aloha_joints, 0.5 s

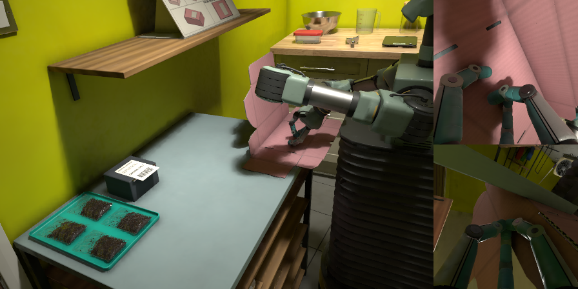R joints 57 28 -48 57 -73 115 -30, 521 -93 850, -36 93 4, -93 -36 9, 0, tips 0 -5 146, 5 3 146, -4 3 147. L joints 105 14 -107 144 -165 120 90, 414 52 825, 66 0 -75, 75 0 66, 44, tips 0 -21 119, 30 -15 145, -32 -14 146. Torso joints 188. Base. Camera 81 1142 1413, 45 -75 -48, -88 -47 -8
[1.833, 0.252, -1.867, 2.507, -2.872, 2.095, 1.567, 0.31, 0.000, -0.021, 0.119, 0.030, -0.015, 0.145, -0.032, -0.014, 0.146, 0.989, 0.496, -0.833, 0.998, -1.274, 2.009, -0.528, 0.00, 0.000, -0.005, 0.146, 0.005, 0.003, 0.146, -0.004, 0.003, 0.147, 0.188, 0.000, 0.000, 0.000]

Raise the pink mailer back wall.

[1.829, 0.249, -1.877, 2.501, -2.878, 2.094, 1.567, 0.34, 0.000, -0.021, 0.119, 0.031, -0.019, 0.146, -0.034, -0.019, 0.148, 0.995, 0.475, -0.843, 0.942, -1.264, 2.038, -0.477, 0.34, 0.000, 0.024, 0.123, -0.031, -0.018, 0.109, 0.033, -0.019, 0.107, 0.187, 0.000, 0.000, 0.000]
